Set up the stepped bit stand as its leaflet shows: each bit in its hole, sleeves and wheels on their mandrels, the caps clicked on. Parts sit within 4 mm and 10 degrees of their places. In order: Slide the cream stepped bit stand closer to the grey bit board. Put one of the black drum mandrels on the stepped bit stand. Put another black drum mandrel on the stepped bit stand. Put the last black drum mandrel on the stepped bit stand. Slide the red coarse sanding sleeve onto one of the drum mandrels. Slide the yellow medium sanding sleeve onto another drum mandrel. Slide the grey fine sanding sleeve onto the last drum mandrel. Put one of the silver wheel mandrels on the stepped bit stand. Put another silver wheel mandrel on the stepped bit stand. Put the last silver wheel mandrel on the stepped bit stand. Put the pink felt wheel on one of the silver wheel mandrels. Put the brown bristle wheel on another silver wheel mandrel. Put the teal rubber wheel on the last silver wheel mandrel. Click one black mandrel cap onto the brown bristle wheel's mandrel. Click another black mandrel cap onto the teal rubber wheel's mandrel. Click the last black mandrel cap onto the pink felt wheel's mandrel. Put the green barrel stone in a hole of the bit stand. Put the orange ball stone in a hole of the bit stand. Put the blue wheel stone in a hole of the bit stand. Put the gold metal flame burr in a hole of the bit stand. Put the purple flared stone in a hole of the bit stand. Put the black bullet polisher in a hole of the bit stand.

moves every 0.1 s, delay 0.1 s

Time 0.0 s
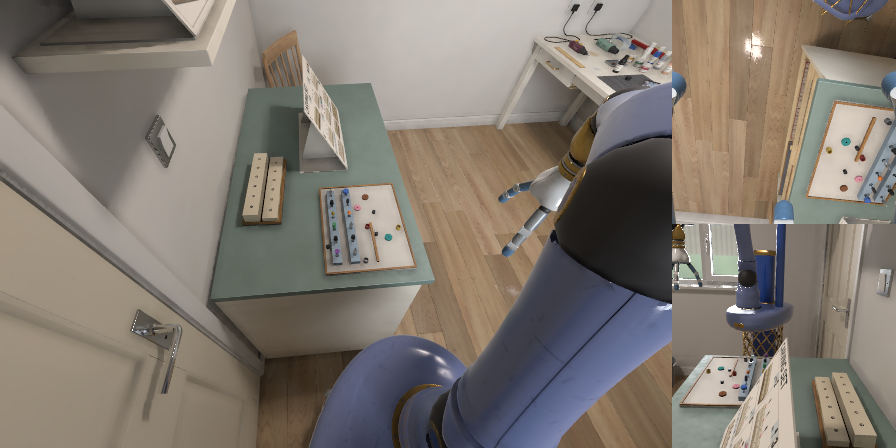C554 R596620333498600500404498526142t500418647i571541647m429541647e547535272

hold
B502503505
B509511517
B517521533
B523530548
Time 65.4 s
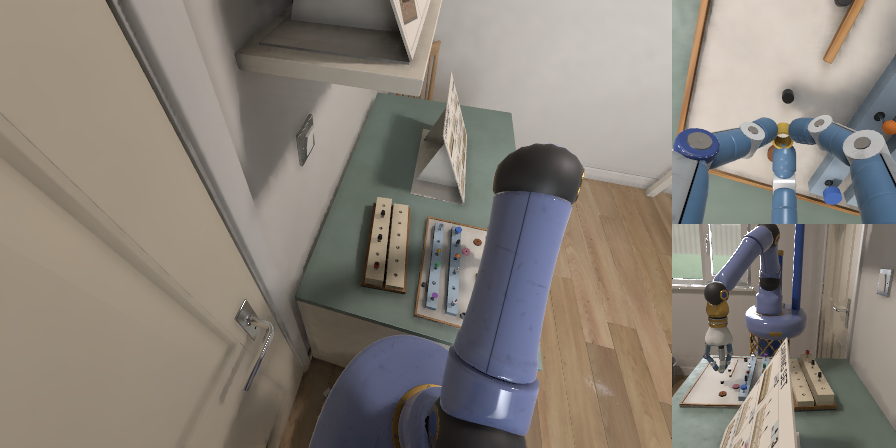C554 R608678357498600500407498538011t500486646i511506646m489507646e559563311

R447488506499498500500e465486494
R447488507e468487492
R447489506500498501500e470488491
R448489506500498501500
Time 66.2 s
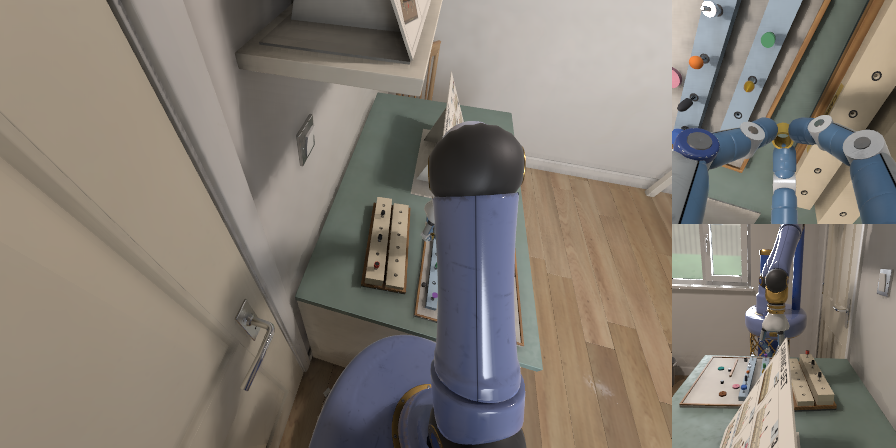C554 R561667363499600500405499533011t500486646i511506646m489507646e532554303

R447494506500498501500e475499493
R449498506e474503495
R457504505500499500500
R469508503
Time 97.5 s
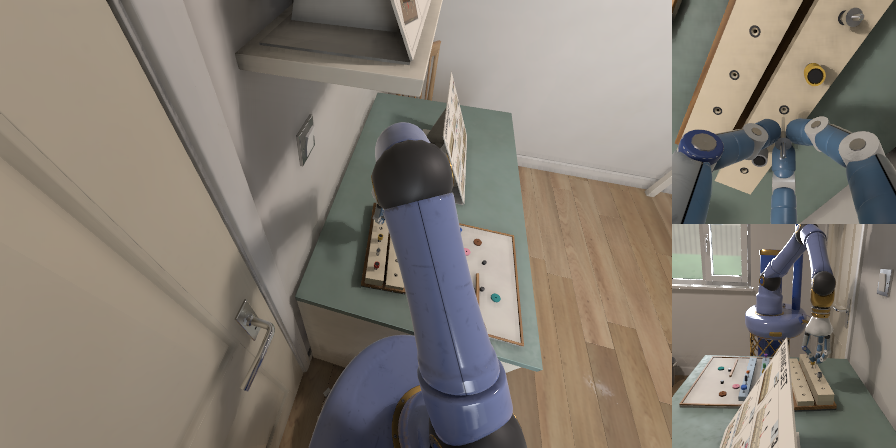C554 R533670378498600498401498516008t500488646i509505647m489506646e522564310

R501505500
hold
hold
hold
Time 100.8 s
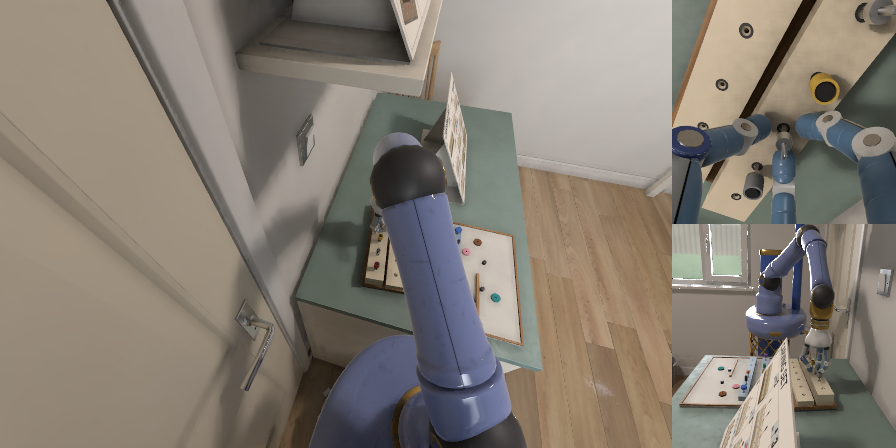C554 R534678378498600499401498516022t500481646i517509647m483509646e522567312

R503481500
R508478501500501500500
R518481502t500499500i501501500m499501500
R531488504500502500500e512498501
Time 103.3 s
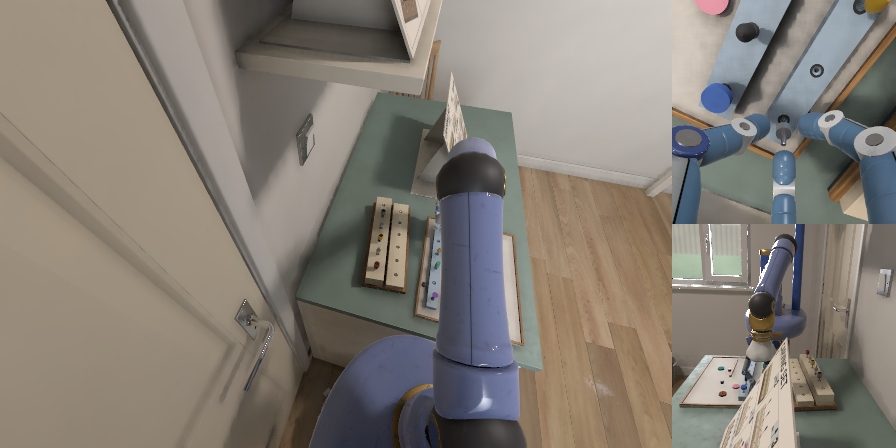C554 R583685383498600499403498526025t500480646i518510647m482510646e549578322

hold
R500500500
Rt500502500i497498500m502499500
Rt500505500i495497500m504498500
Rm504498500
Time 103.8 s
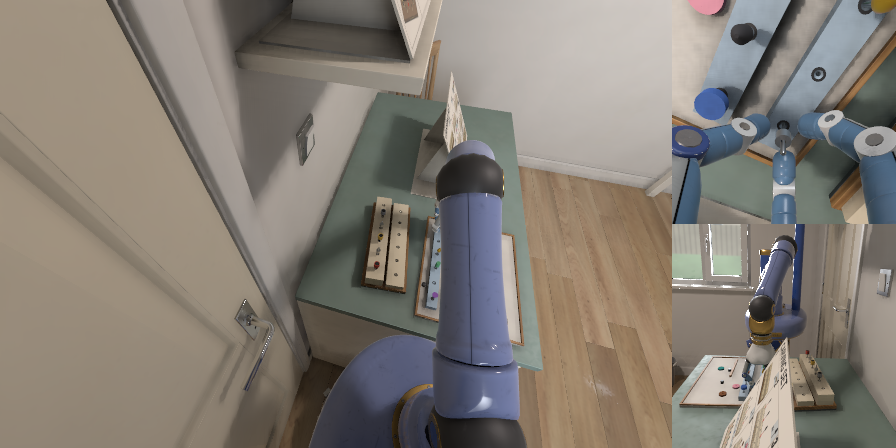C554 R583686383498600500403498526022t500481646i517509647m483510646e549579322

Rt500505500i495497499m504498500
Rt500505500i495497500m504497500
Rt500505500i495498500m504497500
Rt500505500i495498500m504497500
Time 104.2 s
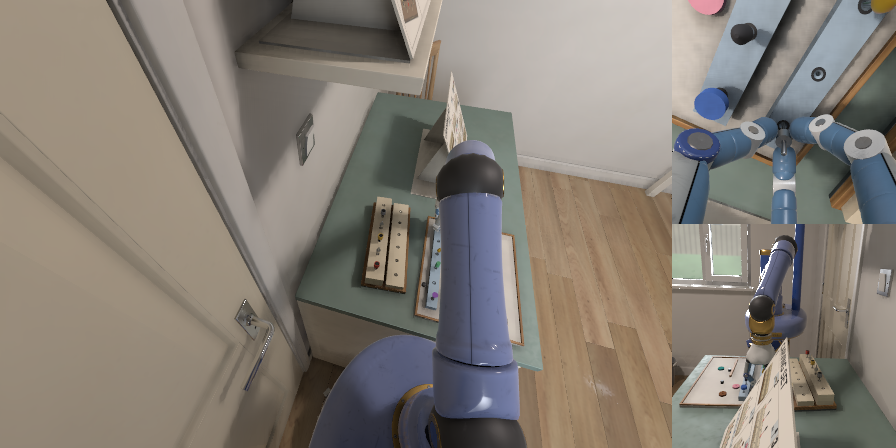C554 R583686383498600500403498526010t500487647i511506647m488507647e549579322

Rt500502499i497498498m503498498
Rt500504497i493496495m507496495
Rt500505497i493495495m508496495
Ri493496496m507497496
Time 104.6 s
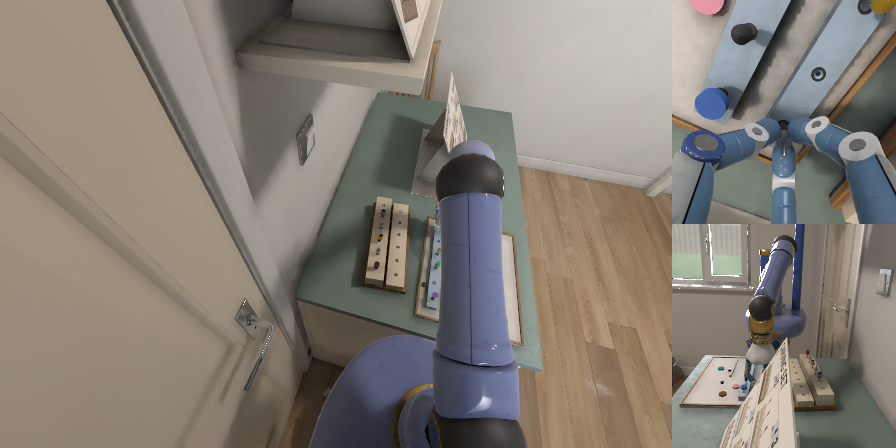C554 R583686383498600500403498526008t500488646i509505646m489506646e549579322

R500497500i494497497
R500493500
R500487499m506496497
R500482499
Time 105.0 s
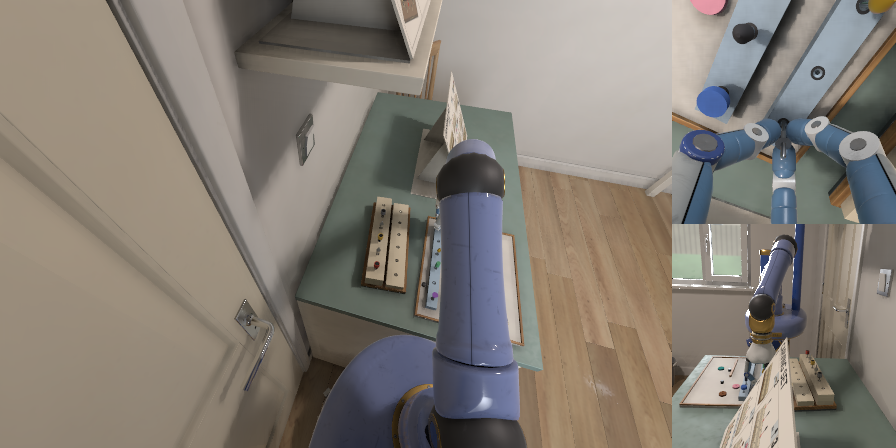C554 R583684383498600500403498526008t500488646i509505646m489507646e549577321

R500480500
R500481500
R500488500
R500496500
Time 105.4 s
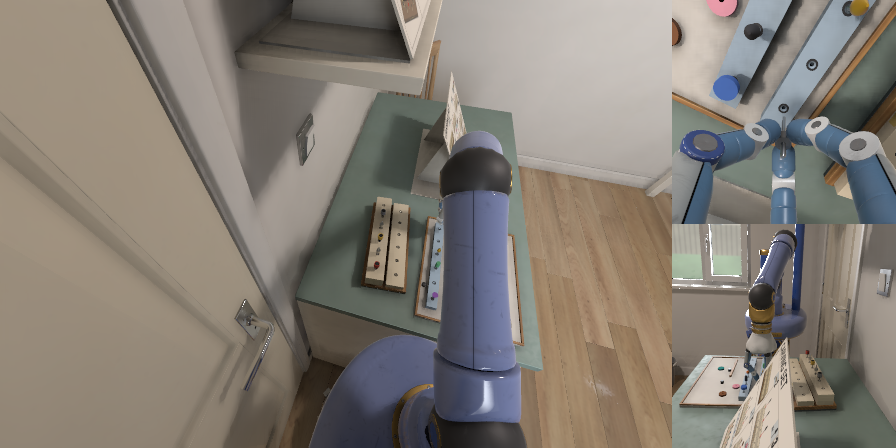C554 R583675383498600500403498526008t500488646i509505646m488506646e549573319

hold
hold
R496494501
R490488504500501500500
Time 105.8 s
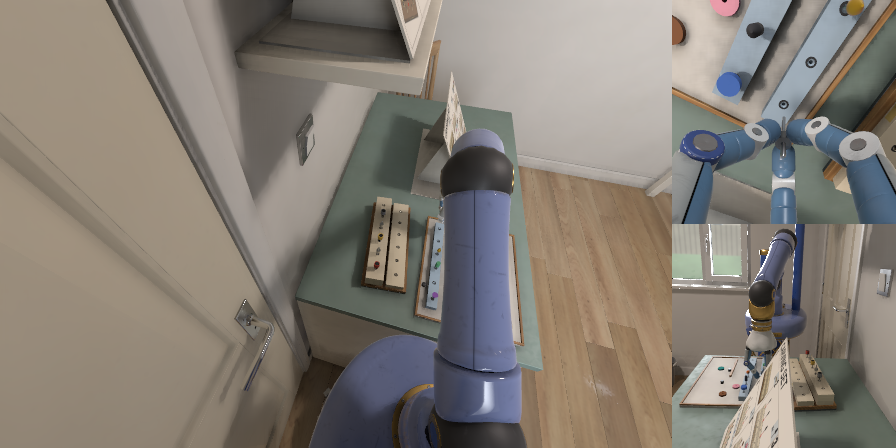C554 R583675383498600500403498526008t500488646i509505646m488506646e549573319

R479485508e485496499
R469485512e480497499
R460487516501501500500e479500500
R455490518
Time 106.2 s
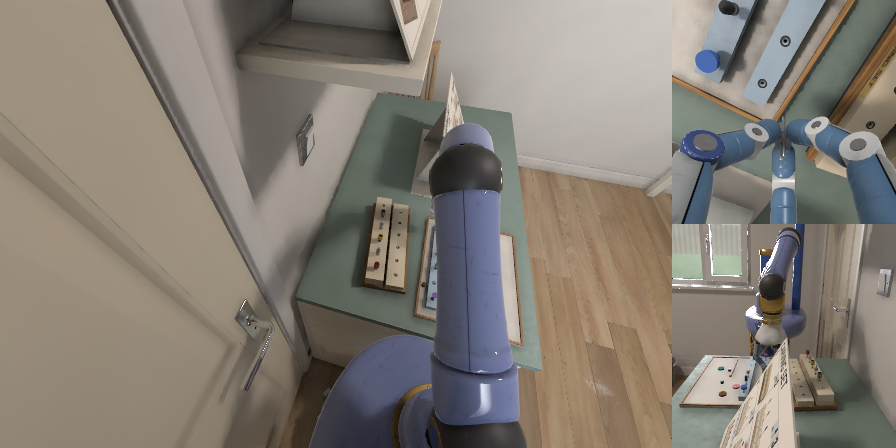C554 R572669387498600500404498527008t500488646i509505646m488506646e541572319

R453491519
R453492519500501500500
R455496518501501500500
R457501516501501500500
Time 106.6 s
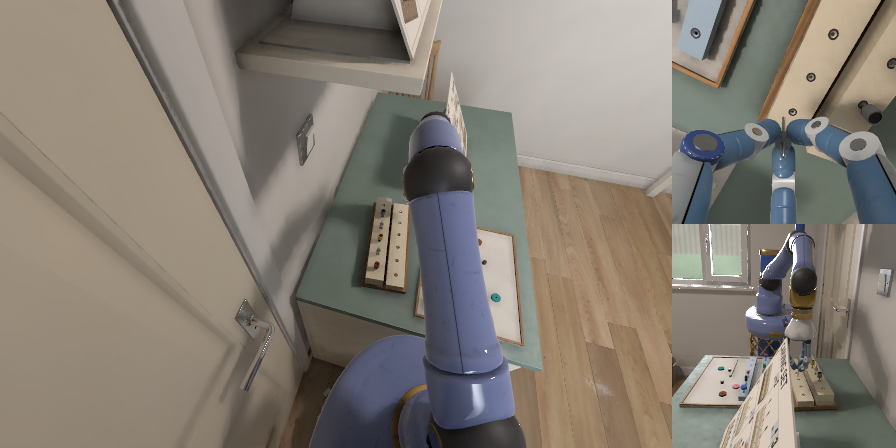C554 R552665395499600501404499529008t500488646i509505646m488506646e532575320

R467507513501501501500
R478512509
R488512505
R496510502
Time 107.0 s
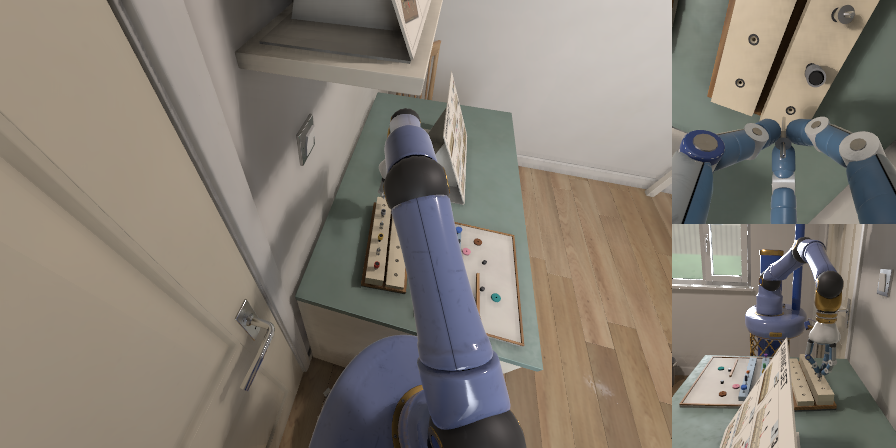C554 R539669400498600501405498530008t500488646i509505646m488506646e529581322

R500508500
R500505500
hold
hold
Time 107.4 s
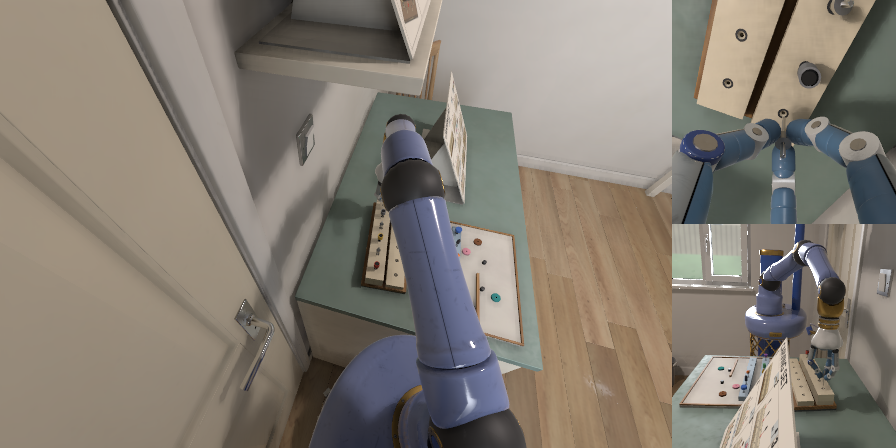C554 R538672401498600502405498530008t500488646i509505646m488506646e529582322

hold
R501501500
R501503500
R501504500
R500505500t500505497i495496497m507497497
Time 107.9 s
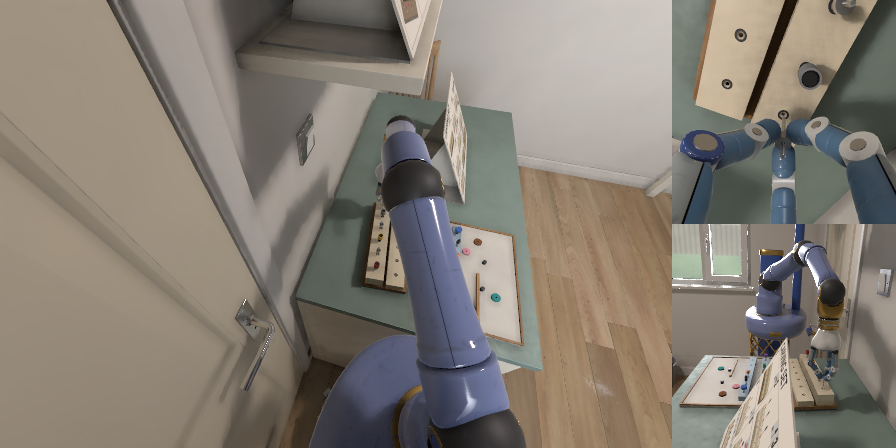C554 R538673401498600502404497530008t500488646i509505646m488506646e529582323

R500504500e496504501
R500503500
R500503500
R501504500
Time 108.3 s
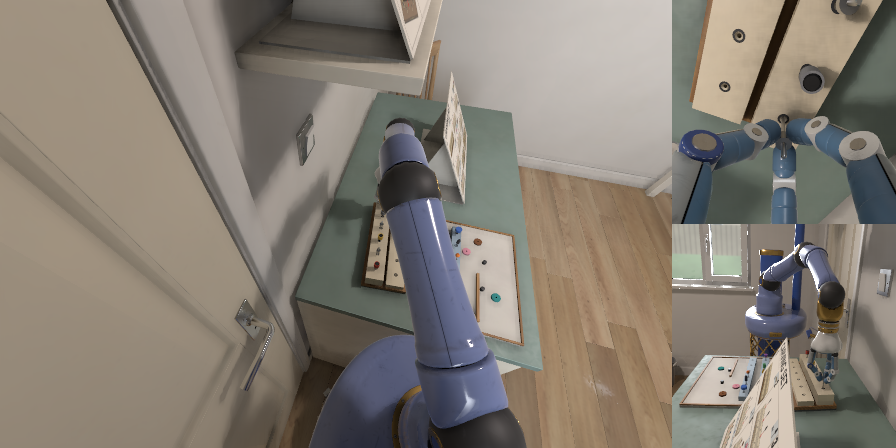C554 R538675401498600502404498529008t500489646i510505646m489507646e528584323

R500505500
R500505500
R500504500
R500504500
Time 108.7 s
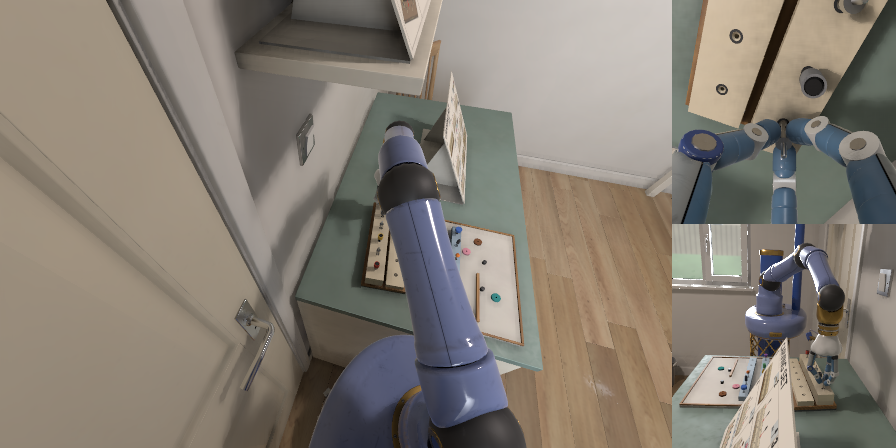C554 R538677401498600502404498529008t500489646i510505646m489507646e528585323

R500504500
hold
hold
hold
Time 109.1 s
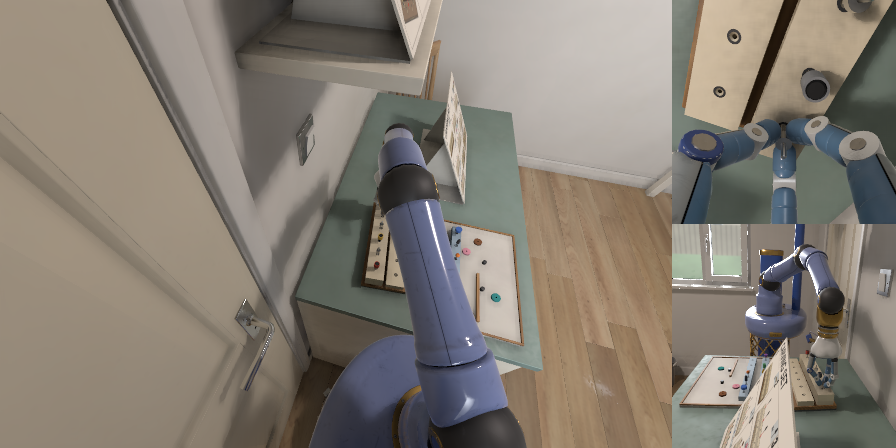C554 R538678401498600502404497529008t500488646i510505646m489507646e528586324

Rt500503499i497498499m503498499
Rt500501500i499500500m501500500
Rt500499500i501500500m499500500
Rt500498500i501501500m499501500
Rt500498499i502501499m498501499
Rt500497500i503502500m498501500
Rt500495500i506503500m496502500
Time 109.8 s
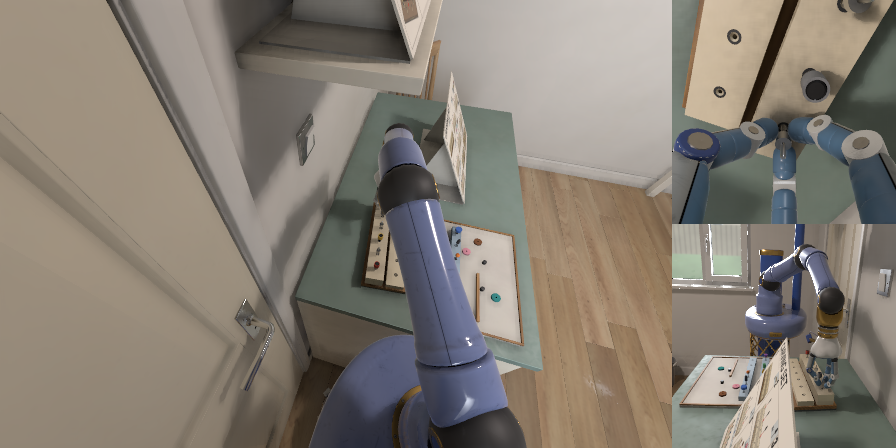C554 R538678401498600502404497530013t500486646i512506646m486508646e528586324

Ri505503500
hold
hold
R500495500t500499500
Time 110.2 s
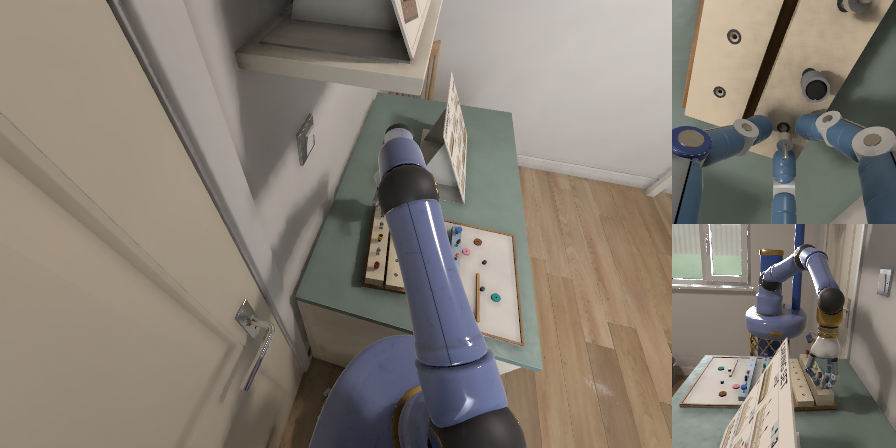C554 R538678401498600502404497529022t500481646i517509646m483510647e528586324

R501487499
R502481496500499500500
R503479492500496499500
R505483483499492499500i499500499m501499499
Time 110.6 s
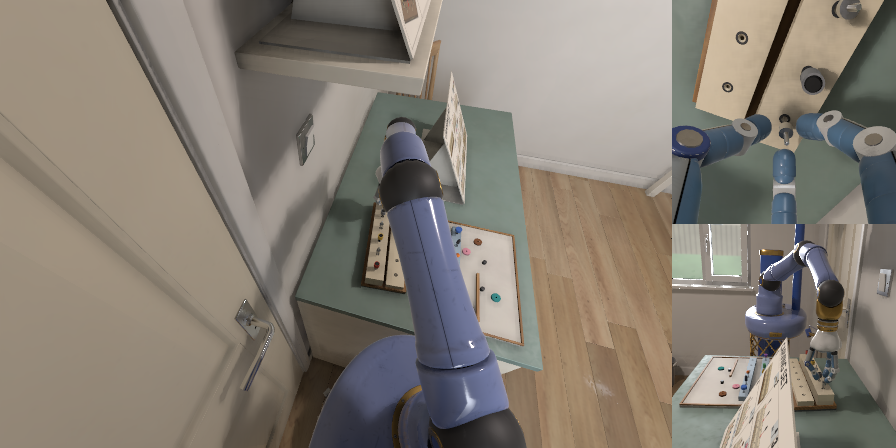C554 R539671399498600502404498527023t500481646i517509646m483510647e528580321

R509490472498487499500t500504499i494497498m506496498
R511496465498484499500t500500501i499500500m501499500
R511500462498483499500t500503499i496498499m504498499
R511502462497483499500t500500501i502501501m498501501
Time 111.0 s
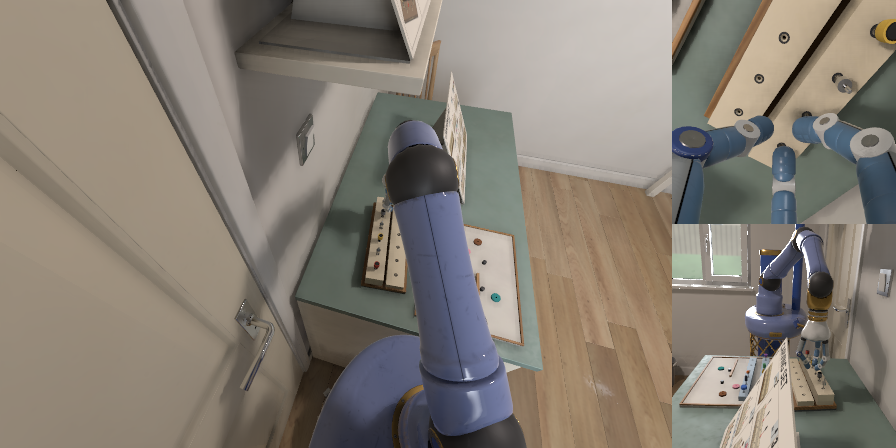C554 R543669385499600500400499505017t500482646i514508645m486508646e528567314

R512503463497483499500e503479485
R513505463497484500500e504481486
R513507463497484500500e506483487
R513507464498483499500
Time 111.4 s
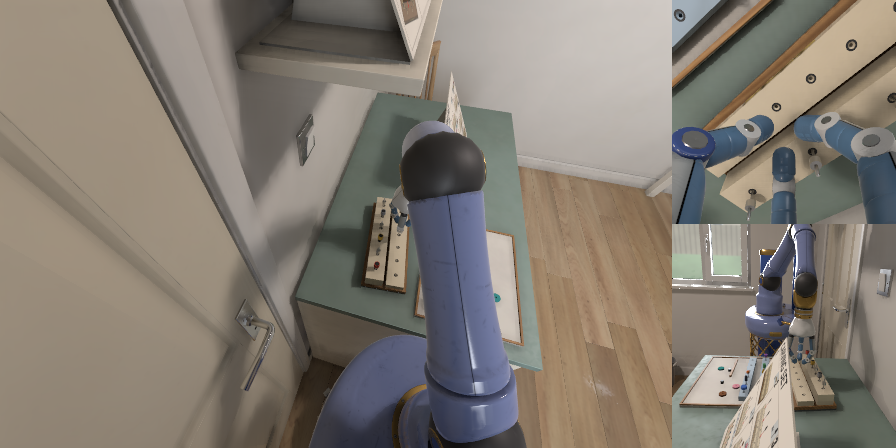C554 R549671368500600497402500480019t500483647i515509646m485509646e531558307

R512507464498483499500
R512507464497484500500
R512509464497484500500
R512510465497483500500
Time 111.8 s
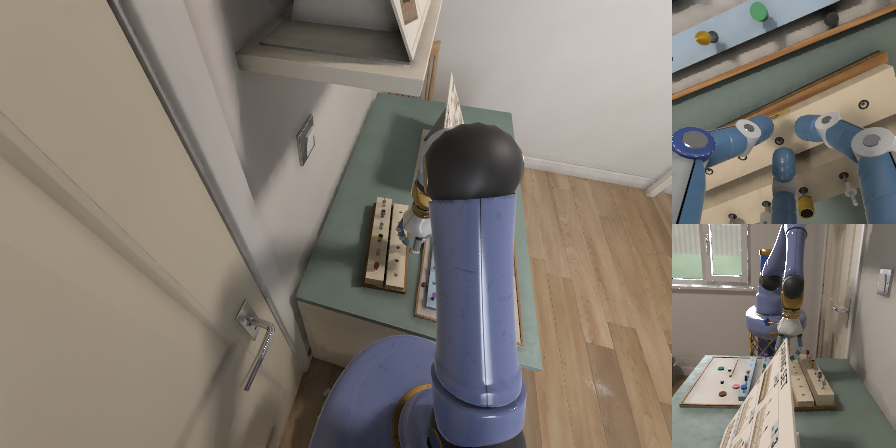C554 R554675352502600494411499455019t500483647i515509646m485509646e536552301

R512512464497483500500
R511515467498485500500
R510518473498488500500
R507517482498492500500
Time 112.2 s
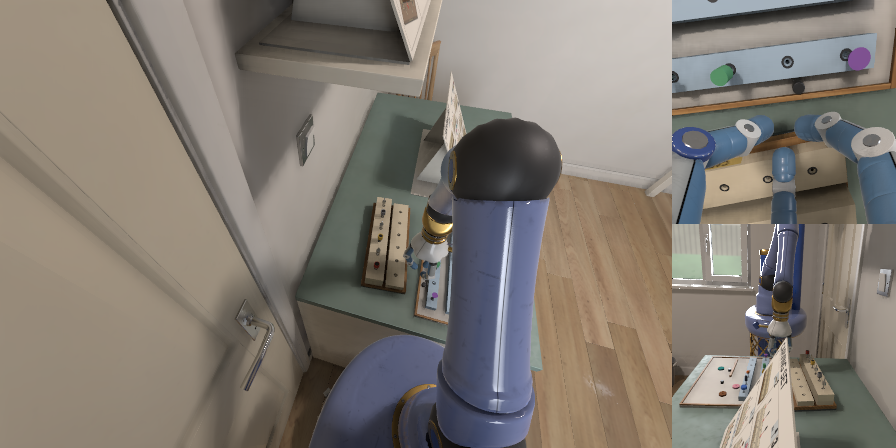C553 R559682337503600492424497436019t500483647i516509646m485509646e541550300

R503514491
R500509497500499500500
hold
hold
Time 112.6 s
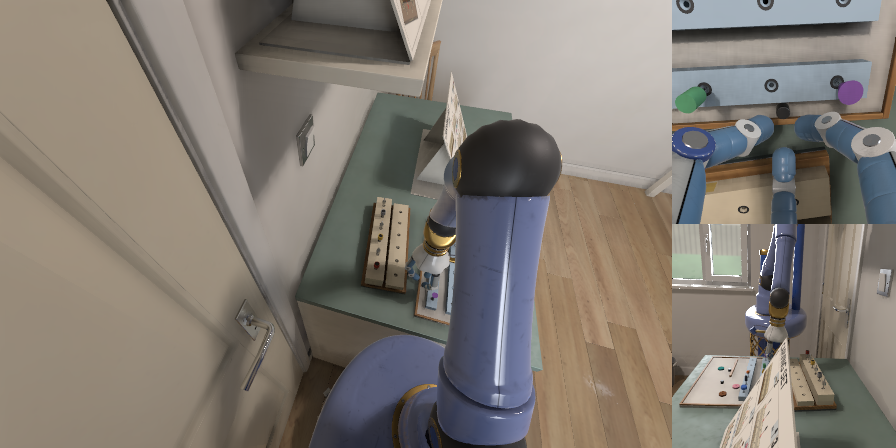C554 R560686335504600491426497433019t500483647i516509646m485509646e542552302

hold
R500506500
R500513499
R501513499e498509509
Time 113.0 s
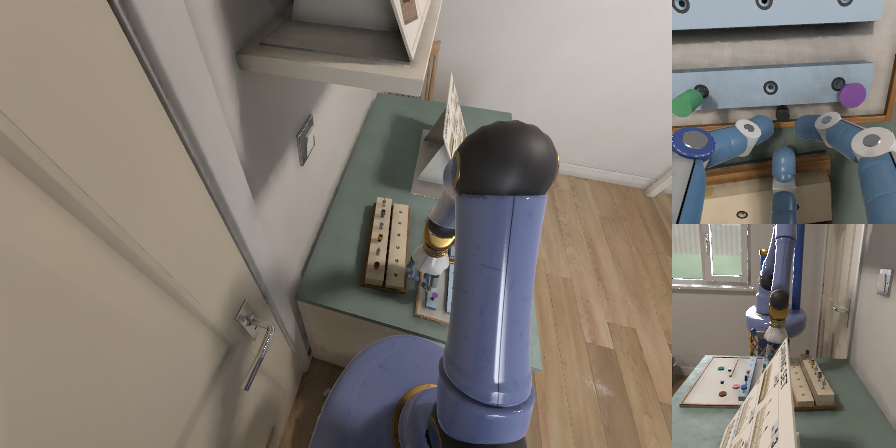C554 R560689335504600491426497433019t500483647i516509646m485509646e543553304

R500510499e497507507
R500506500e500505504
R501504500e501503503
R500502500e500501501
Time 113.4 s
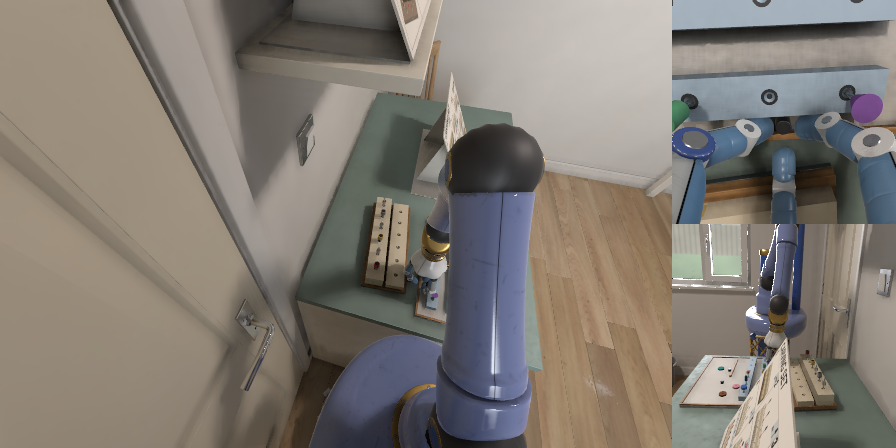C554 R560692334504600491426497433019t500483647i516509646m485509646e542556306

Re500501500
Rt500499500
Rt500503500i499499501m502499501
Rt500504500i497498500m504498500
Rt500502500i498499500m502499500
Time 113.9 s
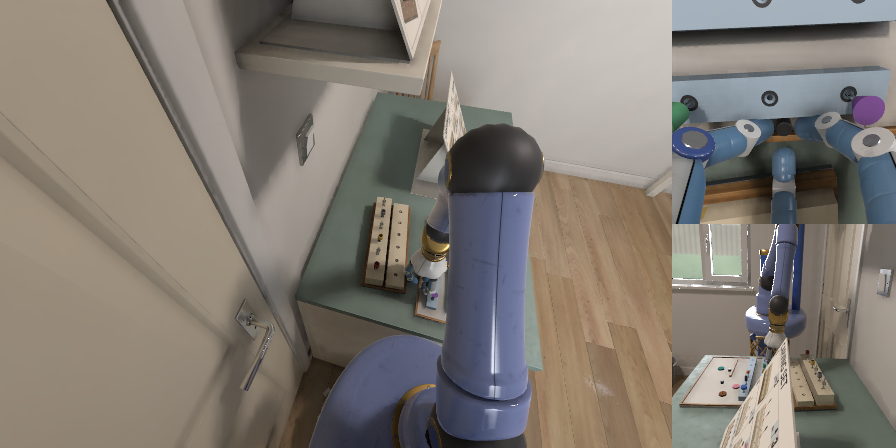C554 R560692335504600492426497433018t500483647i515508647m485508647e542555306

Rt500505498i495497498m505497498
Rt500506497i494497497m506497497
R499498499
R500495500i496497498
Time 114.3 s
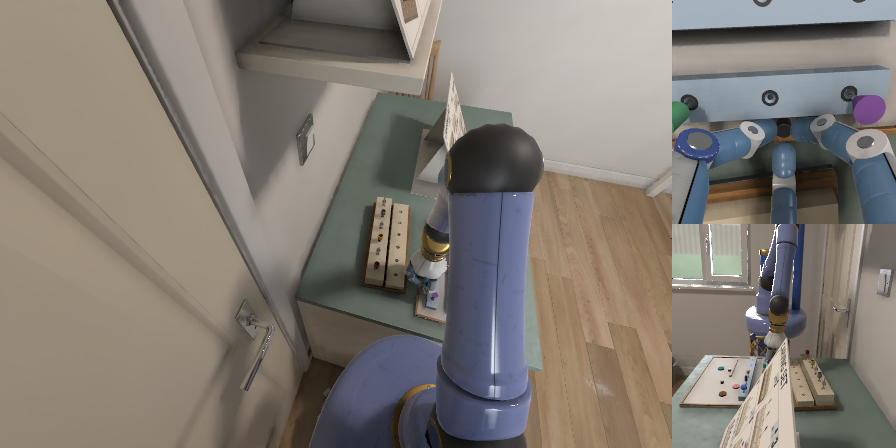C554 R560692334504600491426497433009t500486646i512507646m491505645e542555306

R500492500t500503499
R500489500
R500485500i497496498
R500483500
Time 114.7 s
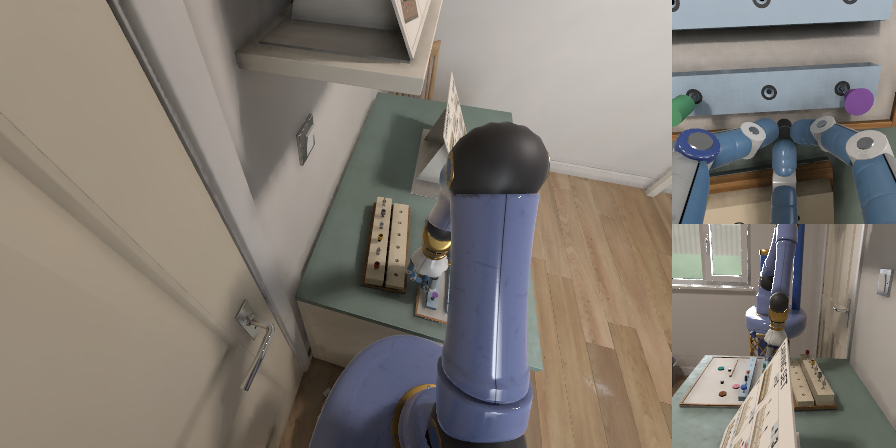C554 R560688334504600492426497433007t500487646i511508646m493504644e542552302

R500489500
R500496500
hold
hold
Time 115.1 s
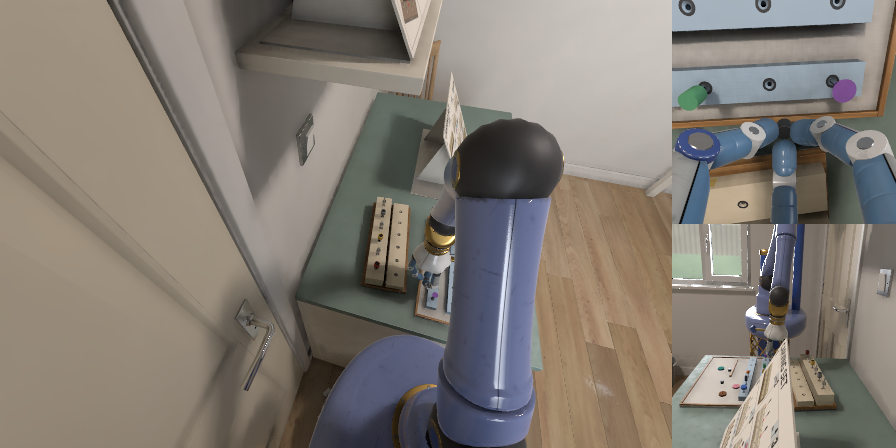C554 R560684334504600491426497433007t500487646i511508645m493504644e541550300

R504495498500502500500
R509490496500506500500
R518489492500511500500
R525491489500514500500i498495498
